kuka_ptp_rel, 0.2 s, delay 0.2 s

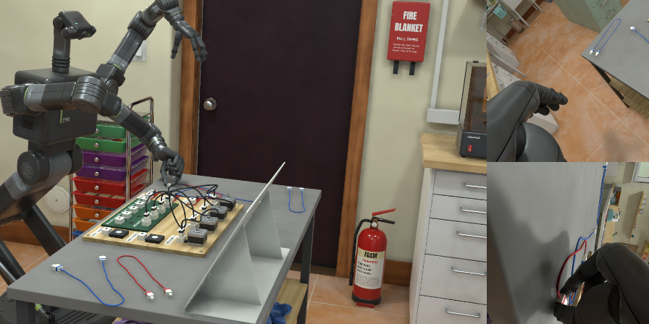R joints 108 2 -123 93 -135 85 -120, 566 -51 872, 34 -71 -61, 90 43 0, 1, tips 14 35 125, 16 58 126, 7 44 66, -10 42 59, -21 40 54. L joints 4 137 39 99 123 -76 35, 405 268 1261, 0 0 -100, -100 0 0, 96, tips 15 12 123, 21 -106 124, 4 -106 125, -13 -107 122, -28 -104 102. Torso joints 231. Base. Camera 1767 -1789 1498, -46 85 -25, 88 48 5

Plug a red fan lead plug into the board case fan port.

R: PTP_REL {A1 0.81, A2 0.54, A3 1.29, A4 0.01, A5 -0.57, A6 0.66, A7 2.86}
R: GRIP(0.0)
R: SET_thumb({thumb_x 1.4, thumb_y 11.5, thumb_z -4.7})
R: SET_index({index_x 2.0, index_y -10.6, index_z -4.8})
R: SET_ring({ring_x 0.1, ring_y 0.5, ring_z -1.6})
